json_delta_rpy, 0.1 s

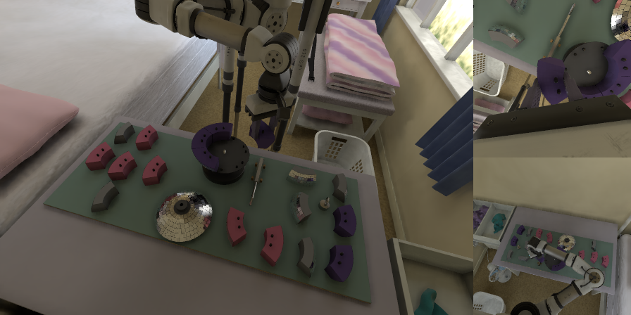R 598 80 177, -1 0 -100, 64 -77 0, 42. Base. Camera 1069 97 604, -64 -12 -76, -26 96 7

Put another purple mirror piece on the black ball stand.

{"arm": {"position": {"x": -13.1, "y": -9.0, "z": 0.1}, "rotation": {"roll": -0.1, "pitch": 0.0, "yaw": 3.8}, "grip": 0.36}}
